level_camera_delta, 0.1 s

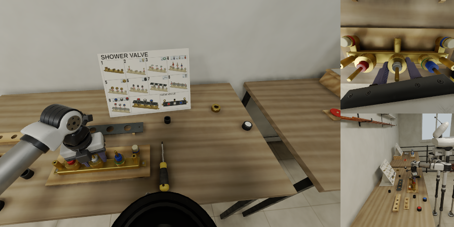R -263 495 235, -1 100 0, 95 1 32, 45. Base. Head -6 47. Camera 565, 0 73 68, 100 0 0

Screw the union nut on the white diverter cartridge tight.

R500500500500532500490 B500500500
